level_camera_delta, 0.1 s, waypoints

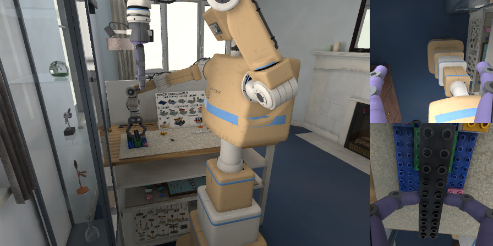R -319 574 1264, 1 100 -5, 94 0 33, 27, tips 0 -22 129, 0 21 130. L -125 95 602, -4 100 -1, -24 0 97, 126, tips 0 75 146, 0 -74 147. Base. Camera 641, 0 35 94, 100 1 0

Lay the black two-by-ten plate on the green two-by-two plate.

R500511501500500500485t500504498i500493497 L500500500 B500500500
